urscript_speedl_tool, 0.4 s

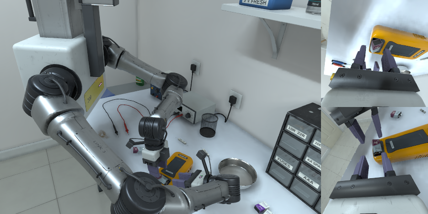R 90 630 572, -81 37 46, 55 18 82, 36. L 14 618 618, 15 98 -10, 53 0 85, 42. Base. Camera 1470, 2 50 87, 100 -4 0

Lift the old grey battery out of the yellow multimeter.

speedl(in_tool([0.000, 0.000, 0.000, 0.00, 0.00, 0.00]), a=5) # right
rq_move(158) # right
speedl(in_tool([0.010, 0.010, 0.050, 0.00, 0.00, 0.01]), a=5) # left
rq_move(141) # left
set_base([0.000, 0.000, 0.000])
